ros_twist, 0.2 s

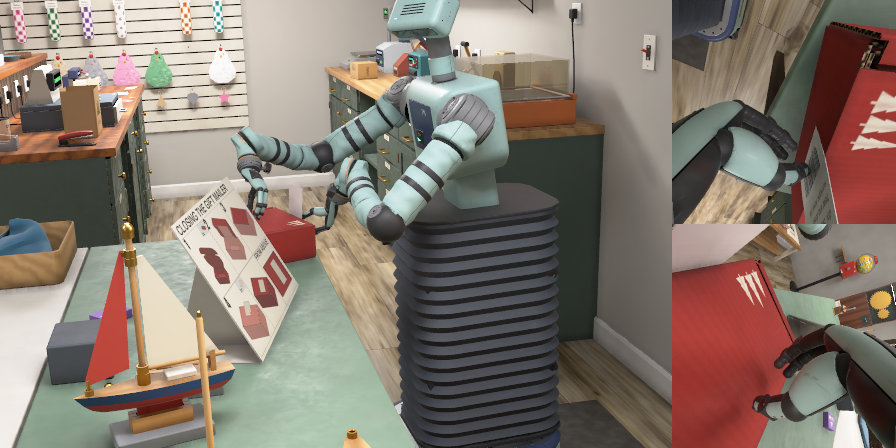R 579 -34 110, 30 16 -94, -34 94 5, 35, tips 16 15 105, 18 62 105, 3 62 105. L 445 -69 61, 89 -39 -25, 32 12 94, 16, tips 16 -25 105, 18 -53 106, 3 -53 105. Base. Camera 793 2132 664, -19 -95 -26, -98 21 -4

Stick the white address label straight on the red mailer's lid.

right_twist: {linear: {x: -0.025, y: -0.014, z: 0.138}, angular: {x: 0.09, y: 0.19, z: -0.31}}
right_gripper: {position: 0.036}
right_thumb: {thumb_x: -0.017, thumb_y: 0.012, thumb_z: 0.002}
right_index: {index_x: 0.000, index_y: 0.000, index_z: 0.000}
right_middle: {middle_x: 0.000, middle_y: 0.000, middle_z: 0.000}
left_twist: {linear: {x: 0.002, y: 0.001, z: -0.001}, angular: {x: 0.00, y: 0.00, z: 0.00}}
left_gripper: {position: 0.018}
left_thumb: {thumb_x: 0.000, thumb_y: 0.000, thumb_z: 0.000}
left_index: {index_x: 0.000, index_y: 0.000, index_z: 0.000}
left_middle: {middle_x: 0.000, middle_y: 0.000, middle_z: 0.000}
cmd_vel: {linear: {x: 0.000, y: 0.000}, angular: {z: 0.00}}
